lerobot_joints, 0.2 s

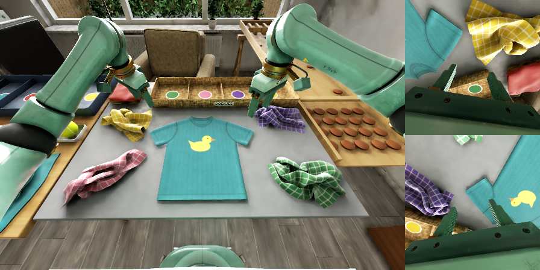R joints 101 36 -73 93 136 -133 67, 566 -190 906, -1 0 -100, -61 79 0, 68. L joints 83 30 -44 87 113 -140 57, 636 221 891, 19 -6 -98, 57 82 6, 68. Torso joints 181. Base. Head 0 52. Camera 216 0 1206, 62 0 -78, 0 -100 0
{"right_j1.pos": 101.4, "right_j2.pos": 36.3, "right_j3.pos": -72.7, "right_j4.pos": 93.3, "right_j5.pos": 136.1, "right_j6.pos": -132.8, "right_j7.pos": 67.4, "right_grip.pos": 62, "left_j1.pos": 82.7, "left_j2.pos": 30.5, "left_j3.pos": -44.4, "left_j4.pos": 86.7, "left_j5.pos": 113.2, "left_j6.pos": -139.5, "left_j7.pos": 57.2, "left_grip.pos": 62, "t1.pos": 181.1, "forward.pos": 0.0, "left.pos": 0.0, "turn_left.pos": 0.0, "pan.pos": -0.1, "tilt.pos": 51.6}

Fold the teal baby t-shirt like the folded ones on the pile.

{"right_j1.pos": 96.7, "right_j2.pos": 31.9, "right_j3.pos": -69.2, "right_j4.pos": 90.3, "right_j5.pos": 131.2, "right_j6.pos": -133.9, "right_j7.pos": 61.3, "right_grip.pos": 56, "left_j1.pos": 82.6, "left_j2.pos": 27.2, "left_j3.pos": -46.8, "left_j4.pos": 85.3, "left_j5.pos": 114.7, "left_j6.pos": -141.0, "left_j7.pos": 54.2, "left_grip.pos": 56, "t1.pos": 179.8, "forward.pos": 0.1, "left.pos": 0.3, "turn_left.pos": 0.0, "pan.pos": -0.2, "tilt.pos": 51.6}
